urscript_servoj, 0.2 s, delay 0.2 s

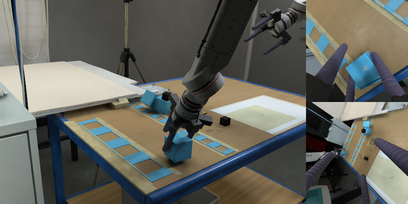R joints 152 60 20 94 13 -64 121, 647 -301 320, 30 80 -52, 91 -41 -10, 116. L joints 144 -13 -6 133 147 -27 17, 543 228 54, 47 -6 -88, -55 -80 -24, 71. Torso joints 655. Camera -26 756 435, 74 -59 -32, -61 -79 3
servoj([2.6541, 1.0436, 0.3431, 1.6422, 0.2348, -1.1107, 2.1119]) # right
rq_move(0) # right
servoj([2.5083, -0.2343, -0.1006, 2.3129, 2.5678, -0.4626, 0.3031]) # left
rq_move(100) # left
set_torso([0.655])

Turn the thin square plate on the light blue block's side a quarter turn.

servoj([2.6996, 1.0287, 0.2905, 1.9194, 0.1205, -0.5899, 2.0215]) # right
servoj([2.6059, 0.0276, 0.0644, 2.1993, 2.3000, -0.0507, 0.3631]) # left
rq_move(134) # left
